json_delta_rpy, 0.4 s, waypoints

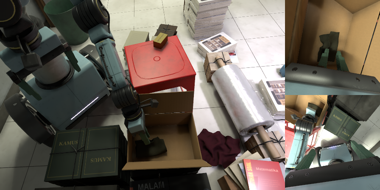R 380 -41 652, 0 0 -100, 0 -100 0, 110. L 556 71 317, 47 -8 -88, 67 -62 42, 24. Camera 767 -70 979, -46 35 -82, 72 69 -11

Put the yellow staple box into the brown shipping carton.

{"right": {"position": {"x": 0.1, "y": 0.1, "z": 0.0}}, "left": {"position": {"x": -4.1, "y": 5.9, "z": 15.4}, "rotation": {"roll": -0.1, "pitch": -0.1, "yaw": 0.0}}}
